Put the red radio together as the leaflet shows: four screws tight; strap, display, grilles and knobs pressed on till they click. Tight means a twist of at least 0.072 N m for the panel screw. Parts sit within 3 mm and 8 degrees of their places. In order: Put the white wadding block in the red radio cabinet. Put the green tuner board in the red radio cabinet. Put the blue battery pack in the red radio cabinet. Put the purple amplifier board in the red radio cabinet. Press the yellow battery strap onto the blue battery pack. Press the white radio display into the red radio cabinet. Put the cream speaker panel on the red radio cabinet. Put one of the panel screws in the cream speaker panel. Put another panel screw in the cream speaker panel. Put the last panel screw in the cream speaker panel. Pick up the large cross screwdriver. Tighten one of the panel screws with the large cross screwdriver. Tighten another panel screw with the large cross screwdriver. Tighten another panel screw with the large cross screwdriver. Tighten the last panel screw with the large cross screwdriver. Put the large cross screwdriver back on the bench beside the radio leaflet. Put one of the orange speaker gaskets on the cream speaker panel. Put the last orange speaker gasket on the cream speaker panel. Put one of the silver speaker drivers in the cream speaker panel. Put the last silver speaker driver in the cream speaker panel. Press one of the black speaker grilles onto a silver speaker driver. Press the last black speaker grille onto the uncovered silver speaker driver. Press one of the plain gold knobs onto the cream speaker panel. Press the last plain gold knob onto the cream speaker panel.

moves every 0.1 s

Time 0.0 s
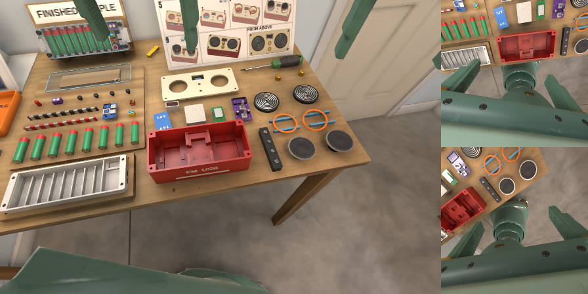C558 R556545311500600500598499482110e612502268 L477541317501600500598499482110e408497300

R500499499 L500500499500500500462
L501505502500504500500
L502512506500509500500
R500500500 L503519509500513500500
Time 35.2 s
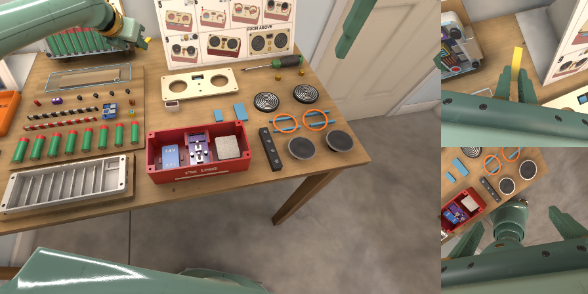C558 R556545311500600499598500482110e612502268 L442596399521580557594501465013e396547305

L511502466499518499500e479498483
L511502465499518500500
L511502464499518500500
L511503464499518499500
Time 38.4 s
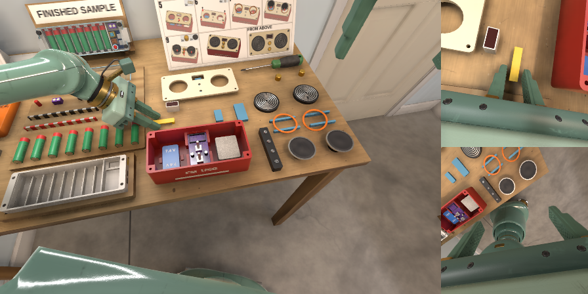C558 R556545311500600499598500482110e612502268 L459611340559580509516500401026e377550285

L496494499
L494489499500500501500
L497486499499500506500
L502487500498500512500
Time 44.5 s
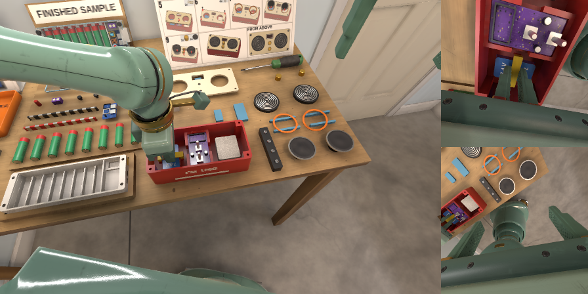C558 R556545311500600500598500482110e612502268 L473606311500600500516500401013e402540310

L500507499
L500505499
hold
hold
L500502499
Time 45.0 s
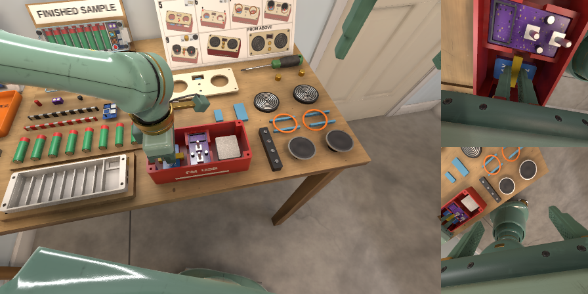C558 R556545311500600500598500482110e612502268 L472607311500600501516501401013e402540310

L500499499
L500498499
hold
hold
L500498499500500500514
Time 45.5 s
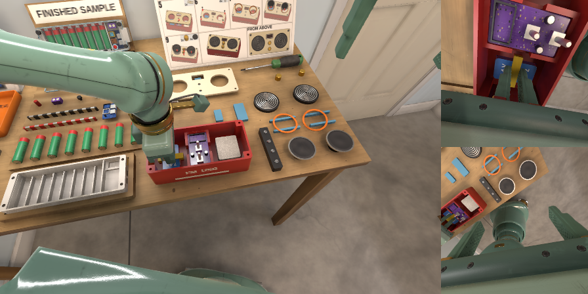C558 R556545311500600499598500482110e612502268 L472606311500600501516501401013e402540309

L500498499500500500510
hold
L500500500
L500495500
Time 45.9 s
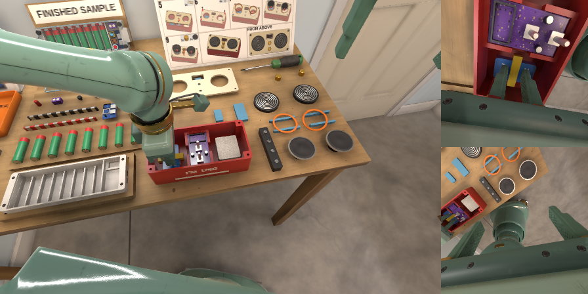C558 R556545311500600500598500482110e612502268 L472606311500600501516501401023e402540309

L500486499
L500477500
L499471500
L499471500
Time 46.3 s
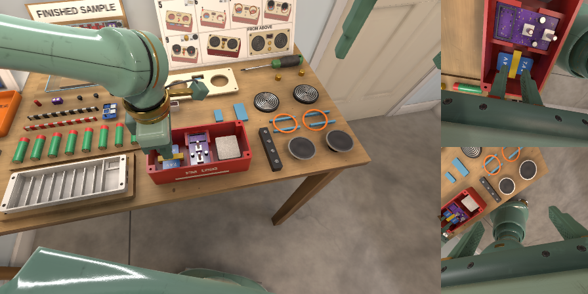C558 R556545311500600499598500482110e612502268 L472597311500600501516501401023e401534309

L500476500
L500484500
L500493500
L500498500
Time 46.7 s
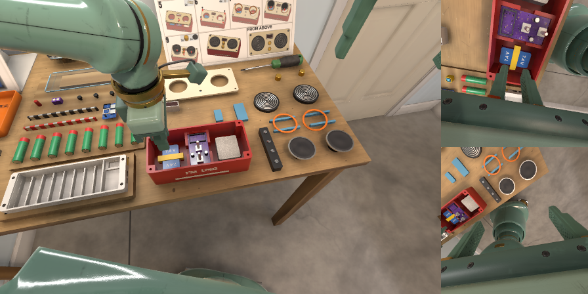C558 R556545311500600499598500482110e612502268 L472590311500600501516501401023e401529308

hold
hold
L499494504500495500523
L499490509500489500500
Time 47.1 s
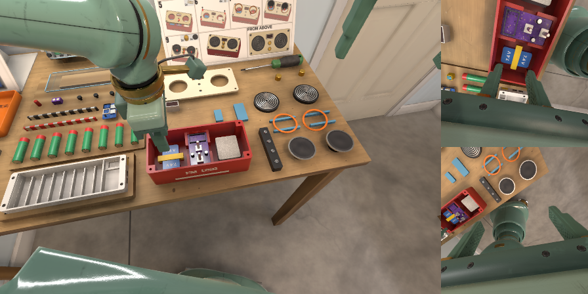C558 R556545311500600499598500482110e612502268 L472588312500600501521500402046e401528308

L499492513500485500500
L498497515500483500500
L498500517500482500500
L498500517500482500500
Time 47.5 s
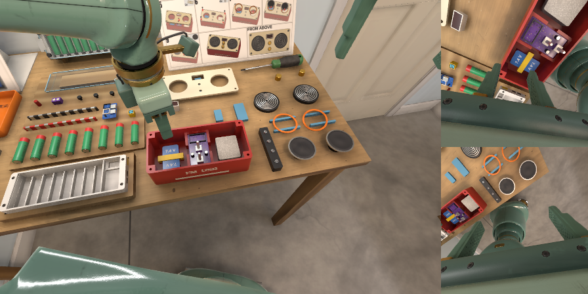C558 R556545311500600500598499482110e612502268 L472587319500600500546500411046e401526308

L499499516500482500500
L499500516500482500500
L498500516501482500500
L498500517501483500500
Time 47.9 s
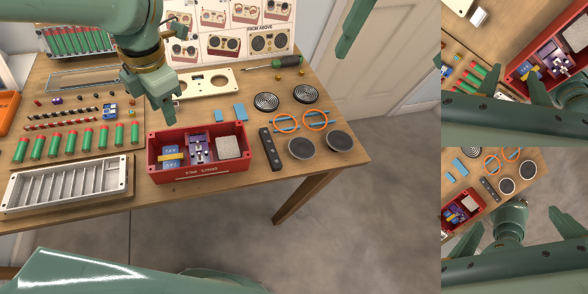C558 R556545311500600500598499482110e612502268 L471587327500600500568500427046e402525308

L498499517500483500500
L498499516500482500500
L498499516501482500500
L499500516501482500500
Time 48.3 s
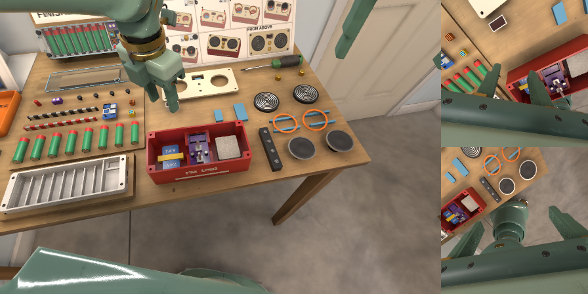C558 R556545311500600500598499482110e612502268 L470587334500600500586500448046e403524309

L499500516500482500500
L498500516500482500500
L498499516500483500500
L498499516501483500500
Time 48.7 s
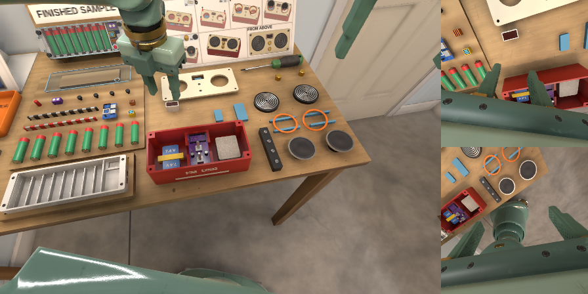C558 R556545311500600500598499482110e612502268 L469587342500600499596500473046e405523310

L498500516501482500500
L498500517501482500500
L498501517500482500500
L498505516500482500500
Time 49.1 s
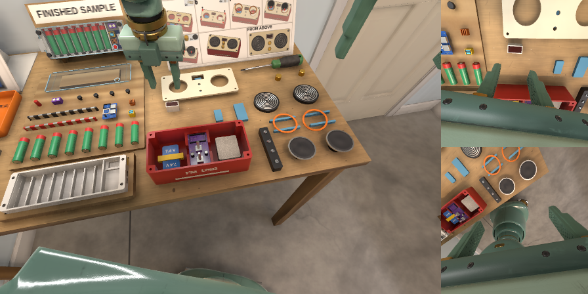C558 R556545311500600500598499482110e612502268 L469588349500600499600500501046e408522311

L499517513501485500500
L499527510501489500500
L499531505500494500500
L500528501
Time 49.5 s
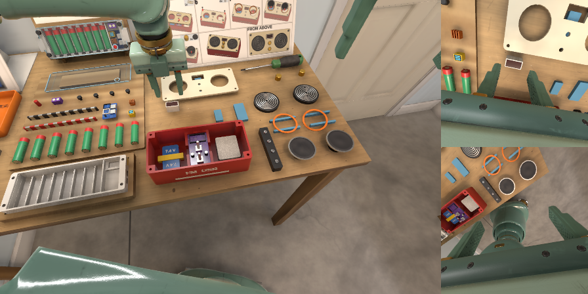C558 R556545311500600499598499482110e612502268 L468599353500600499599500516046e411527313

L500516499
L500504499
hold
hold
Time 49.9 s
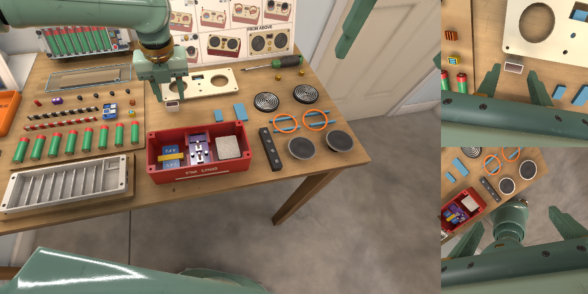C558 R556545311500600500598500482110e612502268 L468602353500600500599500515046e411529314

L500507498501499500500
L499514497
L499516498
L500515499
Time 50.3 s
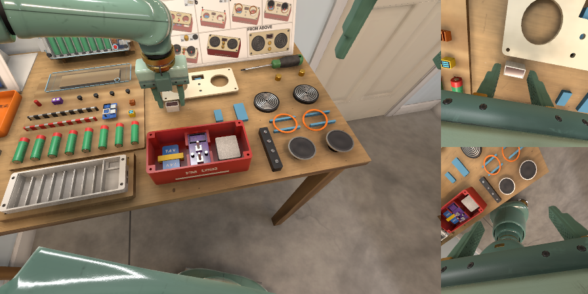C558 R556545311500600499598500482110e612502268 L468608352500600500599500516046e411532314

hold
L500502500
hold
hold
L500499499500500500460
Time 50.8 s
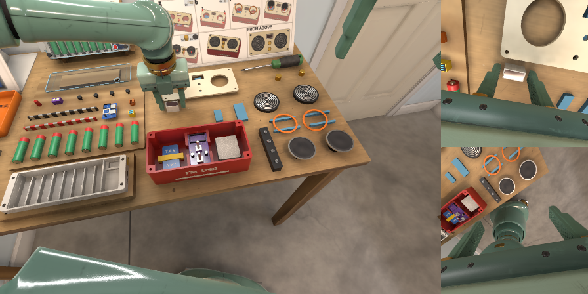C558 R556545311500600500598500482110e612502268 L468609352500600500599500516046e411533314

L500499499500500500460
L500499499500500500462
hold
hold
L500496500
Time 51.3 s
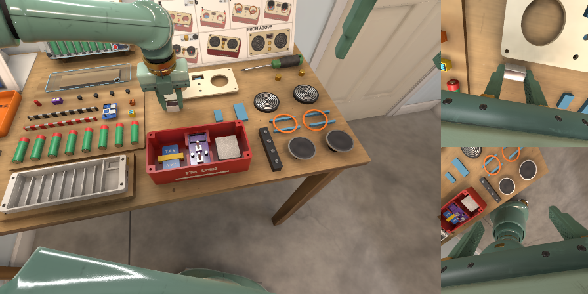C558 R556545311500600499598500482110e612502268 L468609352500600500599500516033e411533314

L500489500
L499473500
L501459498
L507459487
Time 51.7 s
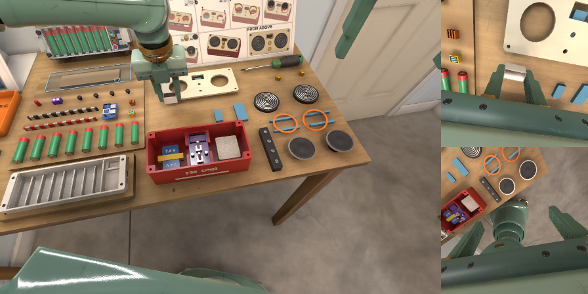C558 R556545311500600499598499482110e612502268 L468599352500600501599500516033e410527313

L515467474
L522482463
L527494455499499500500
L528499452
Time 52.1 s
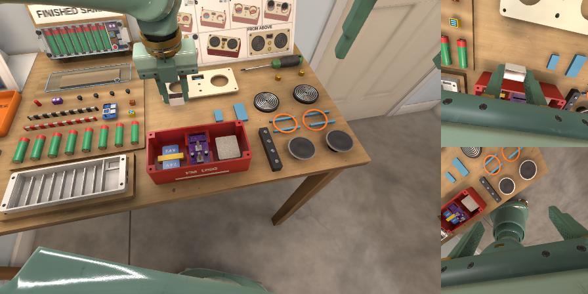C558 R556545311500600499598499482110e612502268 L477590338500600501599500517033e412520312

L527500453
L522503462
L515507473
L508506486499500499500
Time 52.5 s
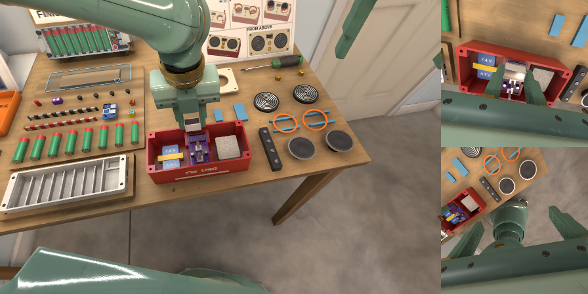C558 R556545311500600499598500482110e612502268 L487591321500600501599500517033e418517314

hold
hold
hold
L501509499
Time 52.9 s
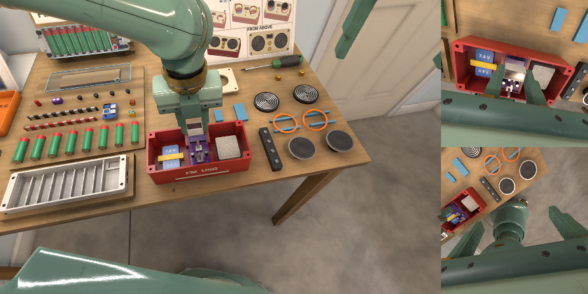C558 R556545311500600499598500482110e612502268 L487592320500600500599500517033e418517314

L502517499
L501518499
L501514499
L500507499
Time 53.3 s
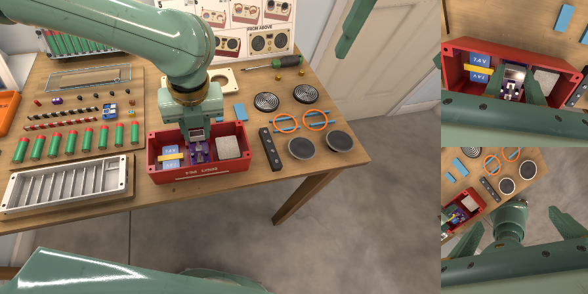C558 R556545311500600500598499482110e612502268 L488599320500600500599500517033e420521316

hold
hold
hold
L500501499
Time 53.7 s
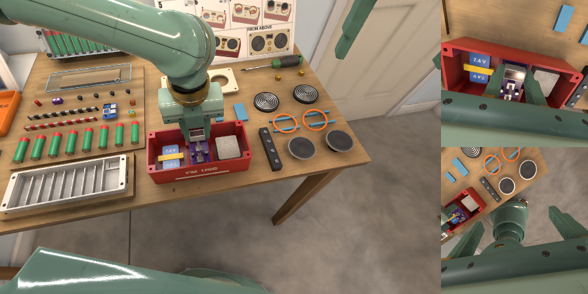C558 R556545311500600500598500482110e612502268 L488599320500600500599500517033e420521316

L500499499
L500498499
hold
hold
hold
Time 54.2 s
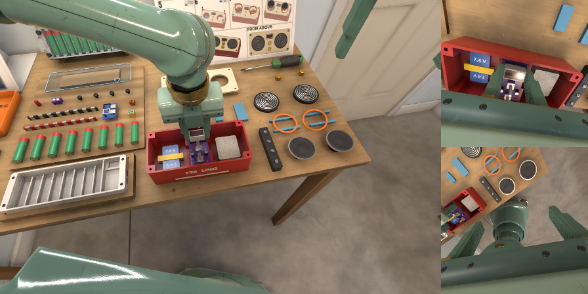C558 R556545311500600499598500482110e612502268 L488598320500600500599500517033e420521315

L500499499500500500514
L500499499500500500510
hold
hold
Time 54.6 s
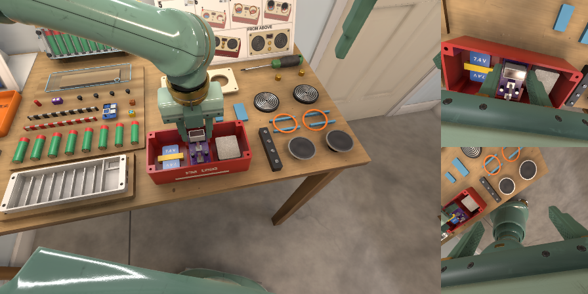C558 R556545311500600500598500482110e612502268 L488598320500600500599500517043e420521315

L500493500
L500481500
L494475503
L483479508
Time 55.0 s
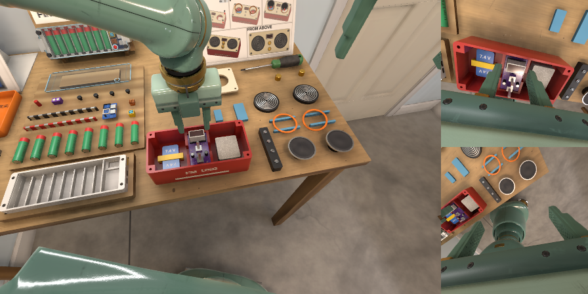C558 R556545311500600500598500482110e612502268 L486590321500600500599500517043e418517314

L472487514
L464494518
L461497519
L461498519
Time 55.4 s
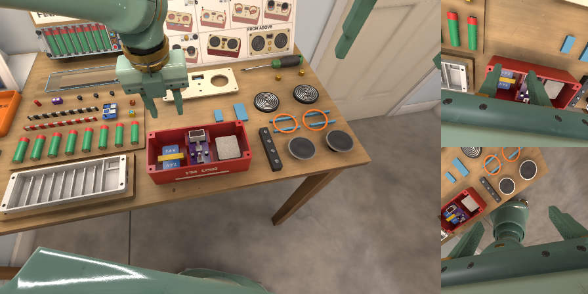C558 R556545311500600499598500482110e612502268 L470588329501600500599499517043e405517308

L465498517
L472498514
L483499509
L493499503
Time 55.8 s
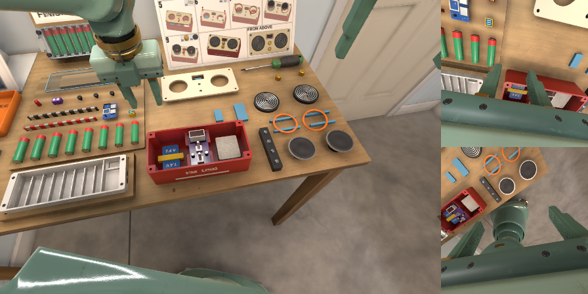C558 R556545311500600500598500482110e612502268 L460587334501600500599499517043e396520304

hold
hold
hold
R500498499 L500498500
R500494499e499493498 L500493500e501495499
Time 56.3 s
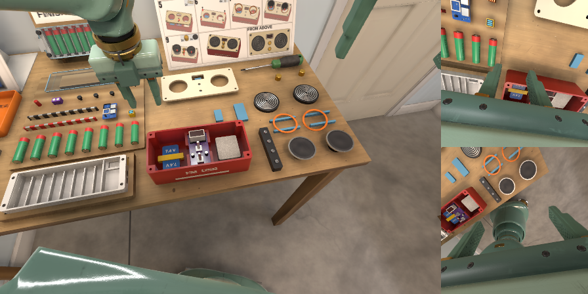C558 R556544311500600499598499482110e612502268 L460587334500600500599500517043e396519303

R499487498e498486496 L500487499501500500500e501489497
R499481498501500500500e497480494 L500482498e501484496
R500478498e496477493 L500478498e502480495
R500474499e495475493 L500474500e502477495
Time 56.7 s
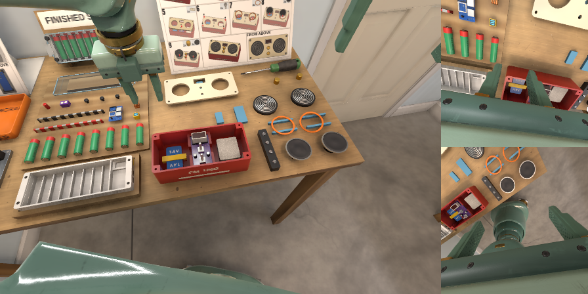C558 R556544314500600500598500482110e611501269 L461586337501600501599499517043e397520305

R500475499e495476494 L500475499e502478495
R500478499e496478495 L500478499e502481496
R500478500e496477495 L500478500e502480496
R500478500e496476495 L500478500e502479496
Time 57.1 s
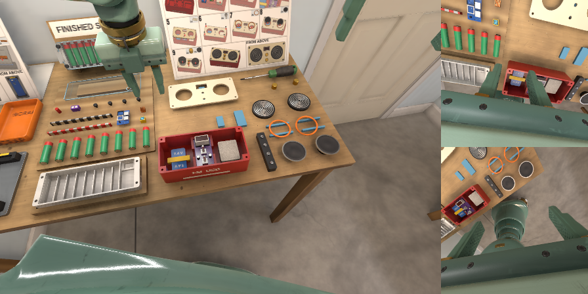C558 R557543318500600500598500482110e610500270 L461585341500600501599499517043e399520307

R499479499e496477495 L500479499e502478496
R499479499e496478496 L500479499e502479496
R500479500e496478496 L500479500e502480496
R500479500e496478496 L500479500e502480496
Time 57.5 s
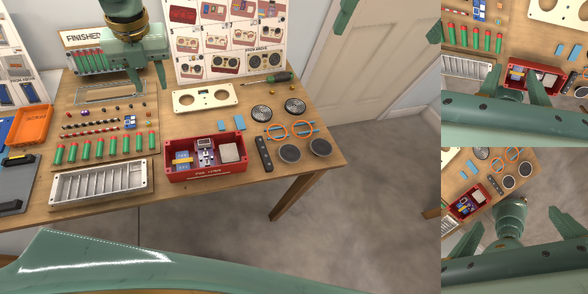C558 R558543322501600500598500482110e609499272 L462585345501600501599499517043e400520309

R500480500e496479496 L500479500e502480497
R500481500e497480496 L500481499e502482497
R500482499e497481497 L500483499e502483497
R500483499e497481497 L500483500e502483498
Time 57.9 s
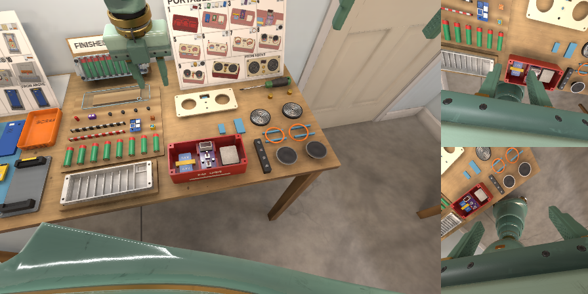C558 R558543325500600500598500482110e608499273 L463586348501600501599499517043e402520310

R500482500e497481497 L500482500e502483498
R500481500500500500500e497480498 L501481500e502483498
R500481500e497479498 L500481500e502482498
R500484500e498480498 L500484499e502482498
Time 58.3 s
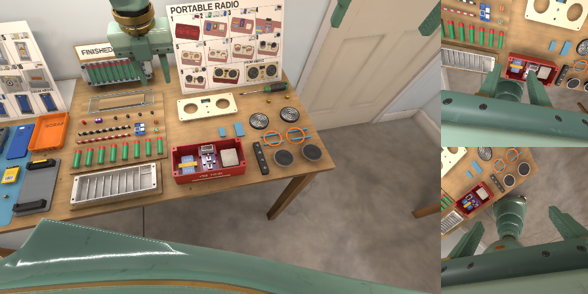C558 R559544328501600500598499482110e607499275 L463586351501600501599499517043e403521312

R500489500e499485499 L500489499e502488499
Re499492499 L500494500500500500500
hold
R500499501
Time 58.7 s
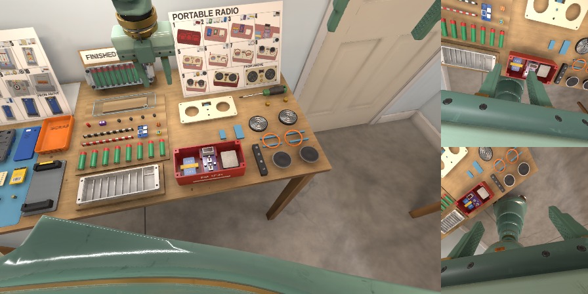C558 R559546329501600500598499482110e607499276 L463588352500600500599500517043e404523313

R500497500500500500500 L500498500500500500500
hold
hold
B501499504
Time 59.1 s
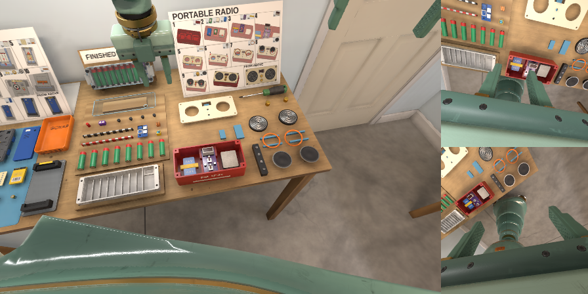C558 R559545329501600500598499482110e606499276 L463588352500600500599500517043e404523313

B504495514
R500500500 B508491527
B511487540
B514483551
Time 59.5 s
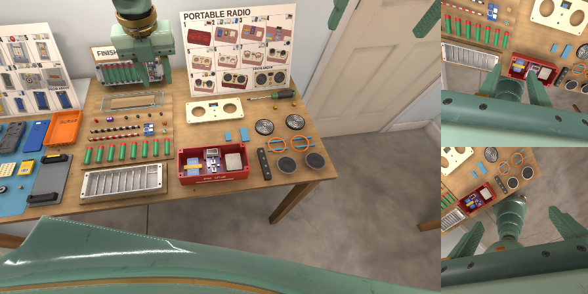C558 R559546329501600500598499482110e606499276 L463588352500600500599500517043e404523313

B518479561
B520477568
B521476572
B522476573
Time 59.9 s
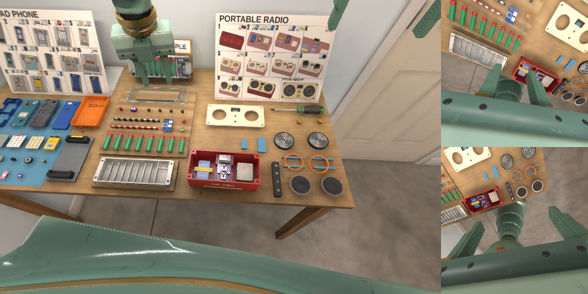C558 R559546329501600500598499482110e606499276 L463588352500600500599500517043e404523313

B522476573
B521477570
B518479563
B516482555
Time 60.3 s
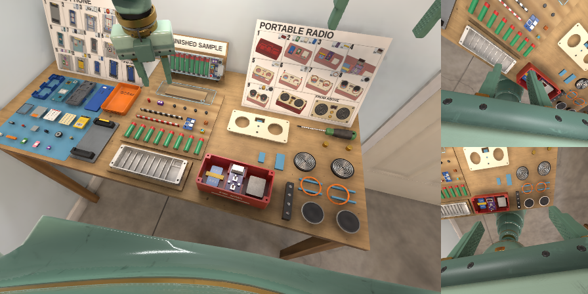C558 R559546329501600500598499482110e606499276 L463588352500600500599500517043e404523313

B513486543
B509490531
B504494517
hold
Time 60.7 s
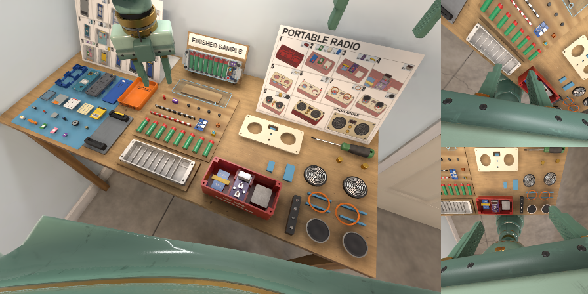C558 R559546329501600499598499482110e606499275 L463588352501600500599500517043e404523312

hold
hold
hold
hold
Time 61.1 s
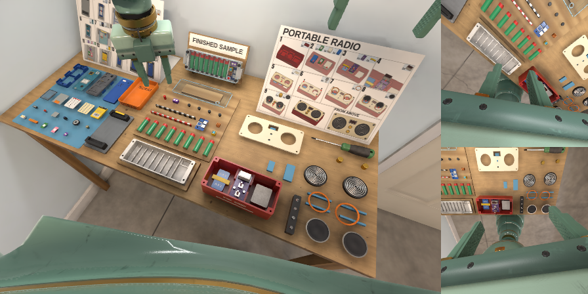C558 R559546329501600500598499482110e606499276 L463588352500600500599500517043e404523313

R499500499
R497501499500501502500
R493503500500502504500
R490506500499504506500e502504501
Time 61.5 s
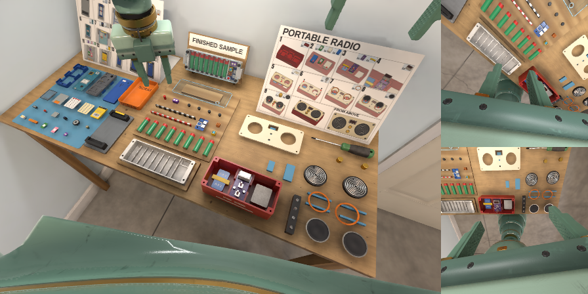C558 R557546329498600500598502480110e607500276 L463588352500600500599500517043e404523313

R486507500499506508500e502504501
R482508499498508510500e503507502
R478509499497509513500e504510503
R474509499497511515500e505512503
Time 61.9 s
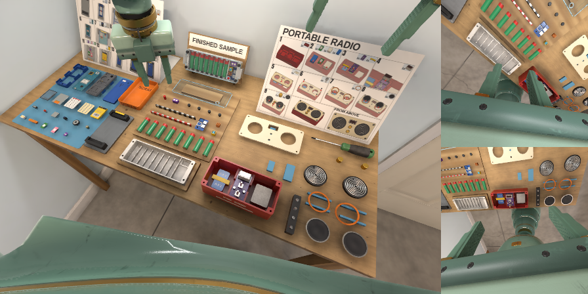C558 R550550330483598498594516469110e608503278 L463588352500600500599500517043e404523313

R470508499495514518500e505512503
R466506498493517520500e506514503
R463503498490519522500e507517503
R461499498487522525500e507518503
